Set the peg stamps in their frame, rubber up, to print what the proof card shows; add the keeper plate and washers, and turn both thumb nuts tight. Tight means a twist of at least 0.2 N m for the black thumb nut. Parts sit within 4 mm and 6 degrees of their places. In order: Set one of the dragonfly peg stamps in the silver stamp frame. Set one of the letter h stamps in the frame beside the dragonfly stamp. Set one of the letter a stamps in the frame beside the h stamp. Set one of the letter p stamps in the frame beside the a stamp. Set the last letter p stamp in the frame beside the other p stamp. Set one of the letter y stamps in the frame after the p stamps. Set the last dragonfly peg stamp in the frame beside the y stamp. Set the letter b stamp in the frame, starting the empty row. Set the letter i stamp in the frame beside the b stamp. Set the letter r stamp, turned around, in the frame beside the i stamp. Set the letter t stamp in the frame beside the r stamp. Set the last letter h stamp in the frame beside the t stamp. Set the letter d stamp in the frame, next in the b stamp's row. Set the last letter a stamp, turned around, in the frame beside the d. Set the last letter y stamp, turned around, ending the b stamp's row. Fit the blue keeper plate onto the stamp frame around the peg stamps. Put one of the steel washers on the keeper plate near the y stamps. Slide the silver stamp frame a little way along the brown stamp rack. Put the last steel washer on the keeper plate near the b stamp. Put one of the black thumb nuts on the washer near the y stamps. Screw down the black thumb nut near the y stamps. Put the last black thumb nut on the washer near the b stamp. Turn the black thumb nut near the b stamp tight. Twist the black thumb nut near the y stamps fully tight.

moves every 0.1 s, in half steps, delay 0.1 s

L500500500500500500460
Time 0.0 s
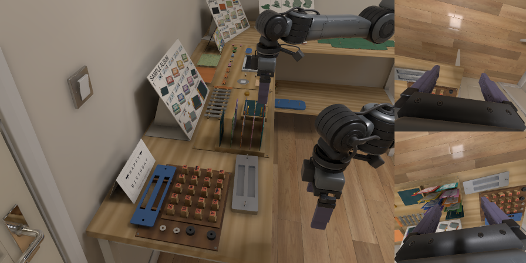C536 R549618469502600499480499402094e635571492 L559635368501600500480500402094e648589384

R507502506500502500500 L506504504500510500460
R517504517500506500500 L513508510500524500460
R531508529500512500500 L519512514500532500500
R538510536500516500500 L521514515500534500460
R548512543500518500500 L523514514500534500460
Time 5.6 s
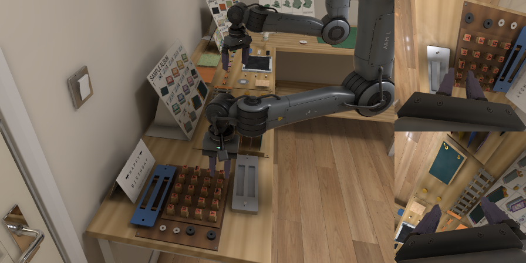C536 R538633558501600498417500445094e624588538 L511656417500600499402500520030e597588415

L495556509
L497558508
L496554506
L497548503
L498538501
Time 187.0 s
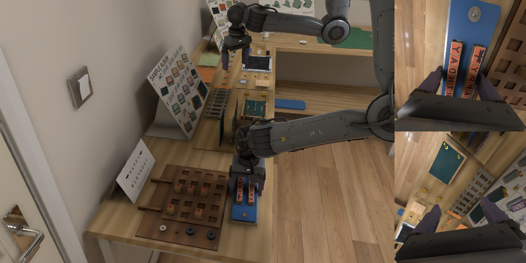C536 R538633558501600498417500445094e624588538 L533682425500600500401500516078e592580379

L498498494
hold
hold
L499498498498500501514
L499498498500500500512
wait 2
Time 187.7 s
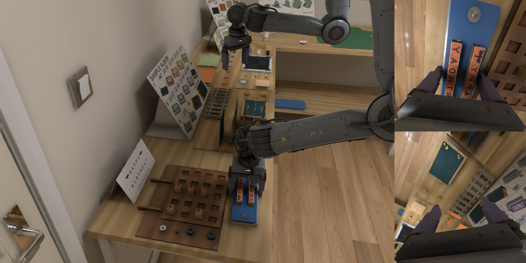C536 R538633558501600498417500445094e624588538 L532682424500600500401500516081e592580379

hold
hold
hold
hold
L500486500
L499470498
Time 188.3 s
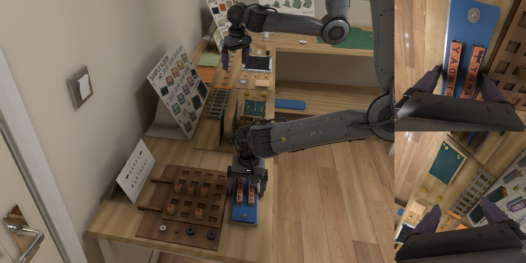C536 R538633558501600498417500445094e624588538 L532681424500600500401500516090e593580379

L500462500
L498458501
L493452499500496500500e523506521
L485452495500492500460e523512536
L471468488498482501460e511516543
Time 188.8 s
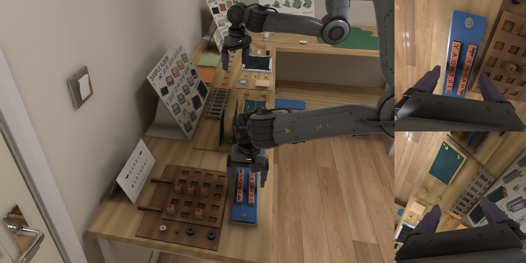C536 R538633558501600498417500445094e624588538 L531669423499600500401499514090e598580380

L460486480497470499460e495518547
L454494476499466498500
L451498474500466500460
L453500474500466500460
L452500472500466500471
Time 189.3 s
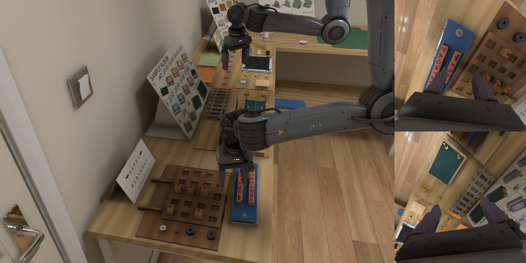C536 R538633558501600498417500445094e624588538 L520666417500600499401500486051e596585392

L451500474500466500500
L449498475498464501500
L449498475498464501500
L452500476500466500500
L454500476500466500500
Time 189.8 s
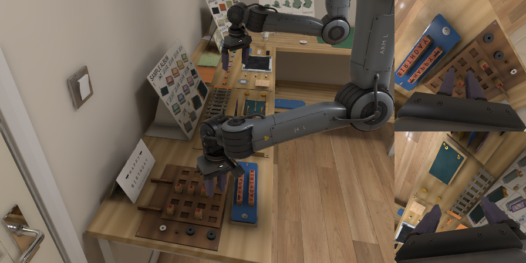C536 R538633558501600498417500445094e624588538 L506666411500600499411500453028e587588400

L453500474498466501500
L450500473498466501500
L450498473500466500500
L450498473500466500500
L453500474500466500500
